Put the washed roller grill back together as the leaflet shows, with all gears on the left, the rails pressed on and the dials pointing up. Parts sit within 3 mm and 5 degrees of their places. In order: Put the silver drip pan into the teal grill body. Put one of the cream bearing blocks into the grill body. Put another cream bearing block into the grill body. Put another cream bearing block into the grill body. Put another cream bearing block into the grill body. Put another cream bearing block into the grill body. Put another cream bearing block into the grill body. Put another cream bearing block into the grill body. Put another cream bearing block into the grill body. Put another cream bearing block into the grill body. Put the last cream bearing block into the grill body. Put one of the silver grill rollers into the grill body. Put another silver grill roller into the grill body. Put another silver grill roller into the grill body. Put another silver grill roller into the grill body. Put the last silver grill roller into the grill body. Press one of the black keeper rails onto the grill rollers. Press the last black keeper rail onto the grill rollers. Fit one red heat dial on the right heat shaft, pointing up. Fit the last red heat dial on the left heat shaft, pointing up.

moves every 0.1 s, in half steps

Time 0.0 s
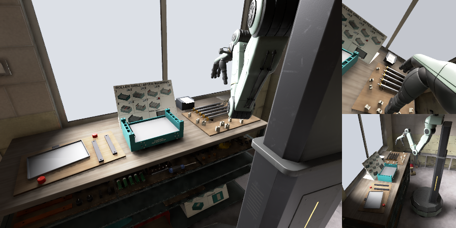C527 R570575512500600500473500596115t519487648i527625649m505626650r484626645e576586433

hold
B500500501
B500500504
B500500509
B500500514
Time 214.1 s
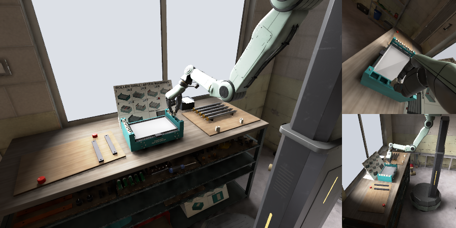C527 R502626506501600500406501467000t519545648i522568649m508554576r487552567e569570446

hold
hold
R501500498499500504500
R503502500500500507500
R503502500499502512500
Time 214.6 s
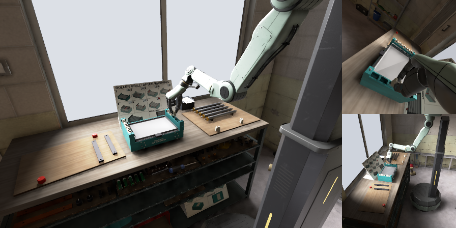C527 R502626506498600500406498467000t519545648i522568649m508554576r487552567e570570445

R503502500499502514500
R504504498499502517500
R505504496499502517500
R504502498501502516500
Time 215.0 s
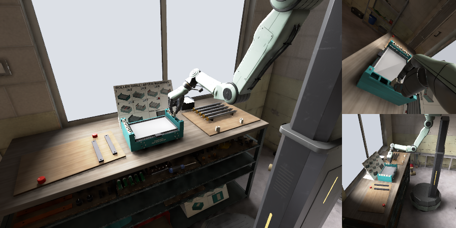C527 R502626505486599499406486469000t519545648i522568649m508554576r487552567e573572443

R506502499499502514500
R503506500
R500506500500500503500
hold
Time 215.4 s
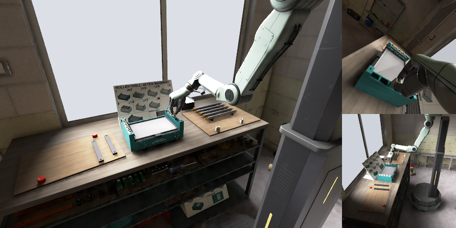C527 R502627505479598499407480469000t519545648i522568649m508554576r487552567e575573442

R500502500
hold
hold
R500502500
R498504499498498499500
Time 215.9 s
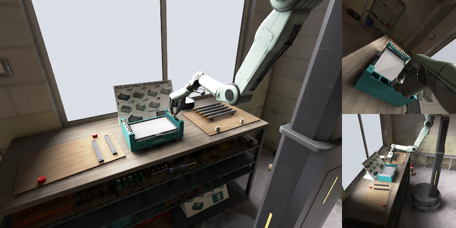C527 R502628505479598499407480469000t519545648i522568649m508554576r487552567e575573442

R498506499
R500508500
R500508500
R500508500
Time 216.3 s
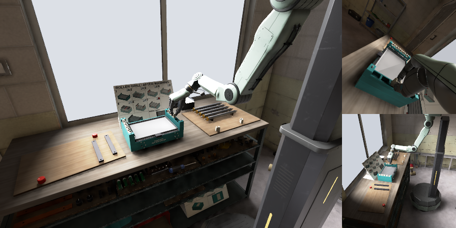C527 R502629505479598499407480469000t519545648i522568649m508554576r487552567e575572443

R501506498
R501504498
hold
R500502500
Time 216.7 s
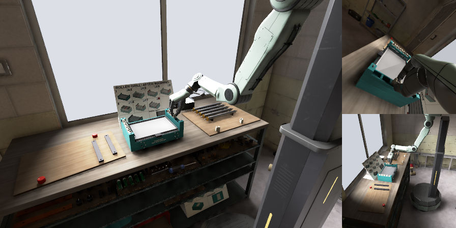C527 R502630505479598499407480469000t519545648i522568649m508554576r487552567e575572442

hold
hold
hold
Rt501502499i500499499m500500502r500498503
Rt501493500i499507500m500499508r500497508
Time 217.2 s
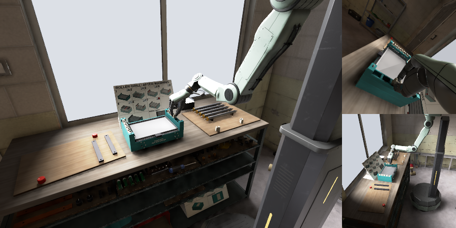C527 R502630505479598499407480469000t519545648i522569649m508554578r487551569e575572443

Rt500487501i498512501m500499507r500499508
Rt500487501i498513501m500499509r500499507
Ri499510501m500500506r500499505
Ri499503500m500499504
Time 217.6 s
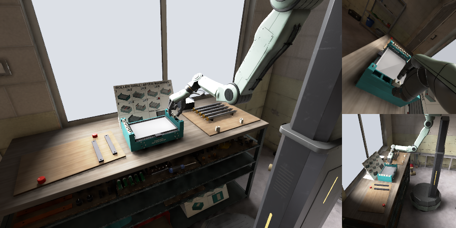C527 R502630505479598499407480469017t519532649i520582650m508552588r487549579e575572443

Rm500500502
Ri500499500
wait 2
R500492500
R503482500
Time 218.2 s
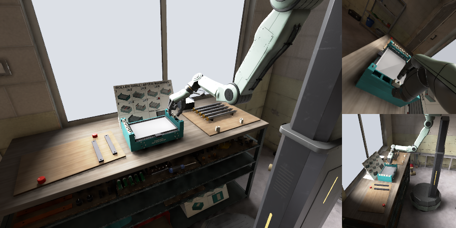C527 R502630505479598499407480469017t519531649i520582650m508552589r487549579e575572442

R514472501
R532468504500502500500
R561476509500504500500
R586490510498506496500
